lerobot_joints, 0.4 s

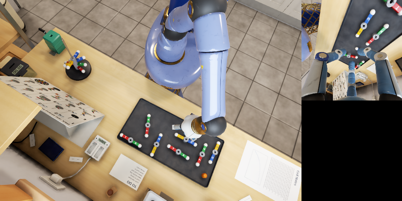R joints -22 29 5 104 -10 60 44, 433 151 171, -15 -19 -97, 97 -22 -11, 34, tips 0 -25 147, 22 13 146, -22 12 147. Torso joints 550. Base. Camera 677 28 961, -38 -5 -92, -28 96 6
{"j1.pos": -21.7, "j2.pos": 28.7, "j3.pos": 5.3, "j4.pos": 104.1, "j5.pos": -9.8, "j6.pos": 60.4, "j7.pos": 44.5, "grip.pos": 24, "thumb_x.pos": 0.0, "thumb_y.pos": -24.9, "thumb_z.pos": 146.8, "index_x.pos": 22.1, "index_y.pos": 12.7, "index_z.pos": 146.2, "middle_x.pos": -22.0, "middle_y.pos": 12.3, "middle_z.pos": 146.5, "t1.pos": 549.7, "forward.pos": 0.0, "left.pos": 0.0, "turn_left.pos": 0.0}

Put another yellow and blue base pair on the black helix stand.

{"j1.pos": -29.6, "j2.pos": 39.3, "j3.pos": 4.1, "j4.pos": 100.2, "j5.pos": -13.7, "j6.pos": 51.2, "j7.pos": 54.1, "grip.pos": 24, "thumb_x.pos": 0.0, "thumb_y.pos": -24.9, "thumb_z.pos": 146.8, "index_x.pos": 22.1, "index_y.pos": 12.7, "index_z.pos": 146.2, "middle_x.pos": -21.5, "middle_y.pos": 12.2, "middle_z.pos": 146.4, "t1.pos": 549.7, "forward.pos": 0.1, "left.pos": 0.1, "turn_left.pos": 0.0}
